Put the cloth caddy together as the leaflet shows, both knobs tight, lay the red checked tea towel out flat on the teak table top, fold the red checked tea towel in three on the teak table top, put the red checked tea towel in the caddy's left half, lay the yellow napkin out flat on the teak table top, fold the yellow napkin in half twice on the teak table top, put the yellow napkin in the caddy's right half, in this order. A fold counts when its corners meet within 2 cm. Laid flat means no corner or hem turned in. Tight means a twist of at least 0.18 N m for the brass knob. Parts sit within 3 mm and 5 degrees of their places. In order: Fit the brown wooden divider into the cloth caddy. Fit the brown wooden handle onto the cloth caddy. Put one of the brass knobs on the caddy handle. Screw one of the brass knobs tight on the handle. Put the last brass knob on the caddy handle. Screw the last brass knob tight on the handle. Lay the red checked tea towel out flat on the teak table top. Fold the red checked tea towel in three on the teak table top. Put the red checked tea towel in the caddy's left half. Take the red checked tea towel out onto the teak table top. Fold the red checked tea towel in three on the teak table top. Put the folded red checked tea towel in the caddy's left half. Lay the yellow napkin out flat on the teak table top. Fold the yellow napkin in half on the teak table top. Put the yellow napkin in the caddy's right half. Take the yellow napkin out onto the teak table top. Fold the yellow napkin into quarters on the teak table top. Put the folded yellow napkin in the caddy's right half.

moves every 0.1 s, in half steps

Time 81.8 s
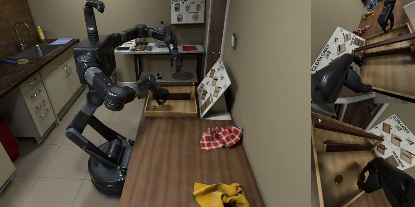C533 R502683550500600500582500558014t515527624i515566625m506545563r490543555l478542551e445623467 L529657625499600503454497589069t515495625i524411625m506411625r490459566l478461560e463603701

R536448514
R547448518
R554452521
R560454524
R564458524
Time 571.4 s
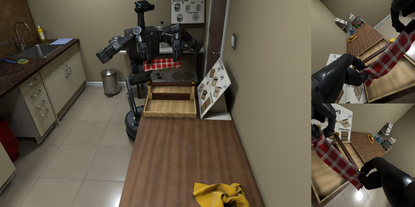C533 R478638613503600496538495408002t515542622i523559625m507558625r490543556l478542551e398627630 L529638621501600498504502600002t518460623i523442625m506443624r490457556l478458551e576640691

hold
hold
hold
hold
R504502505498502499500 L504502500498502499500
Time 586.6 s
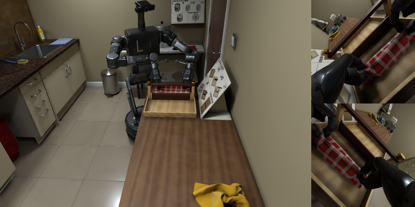C533 R495691617503600503513503401002t516542622i523559625m507558625r490543556l478542551e412639630 L547691611501600504530496595001t518460623i524444625m507444624r490457556l478458551e578664705

R497504492 L499504493497500501500
R496506491 L497504492
R496506491 L497504494
R496504491498500499500 L497506494498500499500
R496504491e498496499 L497506492
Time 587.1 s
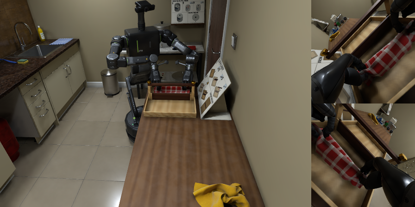C533 R495693615502600502513501401002t516542622i523559625m507558625r490543556l478542551e412640630 L547693609501600502530497595001t518460623i524444625m507444624r490457556l478458551e577665705

R496506491496500500500 L497506492496500500500
R496506491 L497506492
R497508494497500501500 L499506493
R497508494497500501500 L499504493498500499500
R497508494 L498506495496500500500
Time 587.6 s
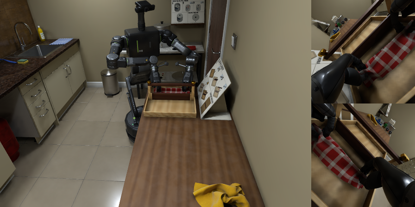C533 R494695612502600499513499401002t516542622i523559625m507558625r490543556l478542551e412640630 L546694607500600500530500595002t518460623i524444625m507444624r490457556l478458551e576666704

R497508496496500500500 L499508497
R498510499496500500500 L501510498496498500500
R499510502496500500500 L500508500
R497510501 L500508500496500498500
R497498501500500500500 L500498500500500500500
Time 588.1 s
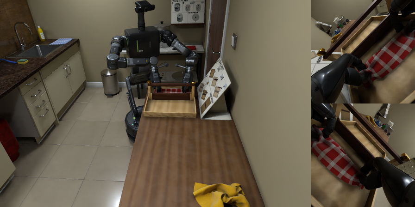C533 R495696611502600496513496401002t516542622i523559625m507558625r490543556l478542551e412641630 L546696607500600497529503596002t518460623i524444625m507444624r490457556l478458551e576668705

hold
hold
hold
L499498502
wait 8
R497498501 L499496502498500499500
R497494501497500501500 L499492502
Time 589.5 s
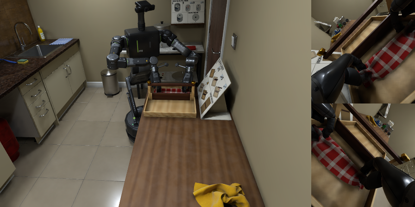C533 R495696611502600496513496401002t516542622i523559625m507558625r490543556l478542551e412641630 L546696606500600498529502596002t518460623i524444625m507444624r490457556l478458551e576667705

R497490501 L499490502496500500500
R499488502495500502500 L499486502496500500500
R499488502493500501500 L501486503494500499500
R498488504493500501500 L501484503494500499500
R496486503493500501500 L499484502494500499500
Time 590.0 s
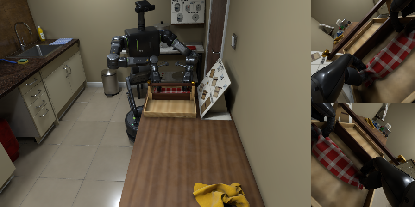C533 R495693611501600492513492401002t516542622i523559625m507558625r490543556l478542551e413640630 L547693607500600493529506595002t518460623i524444625m507444624r490457556l478458551e577667706

R499486502 L499484502495500502500
R499486502495500502500 L499486502495500502500
R499486502493500501500 L499486502494500499500
R498486504493500501500 L499484502494500499500
R498486504493500501500 L499484502494502499500
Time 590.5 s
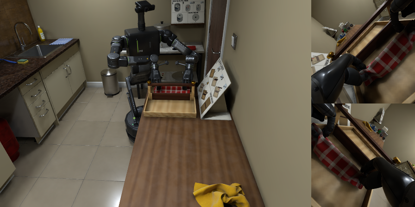C533 R495690611500599487513487402002t516542622i523559625m507558625r490543556l478542551e414638630 L547690606500599488529511595002t518460623i524444625m507444624r490457556l478458551e578667708

R497486501493500501500 L499486502493502501500
R497488501493500501500 L500488500493500501500
R498488499493500501500 L498488499491500500500
R497488501491500500500 L498486499491500500500
R496488498491500500500 L499486497491500500500
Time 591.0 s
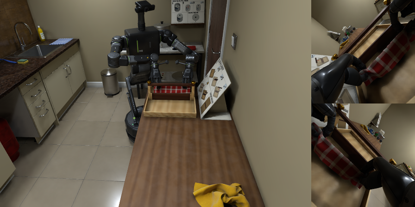C533 R495688611500598480513481403002t516542622i523559625m507558625r490543556l478542551e414637630 L547687606499598482530517594002t518460623i524444625m507444624r490457556l478458551e578668710

R496488498493500501500 L500486496492500503500
R497488496493500501500 L498486495492500503500
R497488496493500501500 L497488496491500500500
R496488495493500501500 L497488496491500500500
R496488495493500501500 L497488496491500500500
